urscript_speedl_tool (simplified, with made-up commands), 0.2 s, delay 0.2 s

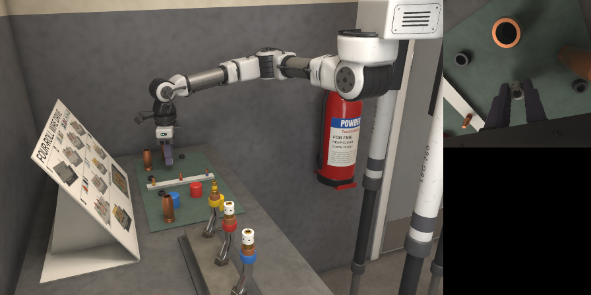R -180 459 1024, 0 100 0, -2 0 100, 18. Base. Camera 494, -1 38 92, 100 3 0

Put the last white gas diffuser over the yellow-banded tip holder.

speedl(in_tool([-0.070, -0.190, -0.104, 0.00, 0.00, 0.00]), a=5)
rq_move(231)
set_base([0.000, 0.000, 0.00])
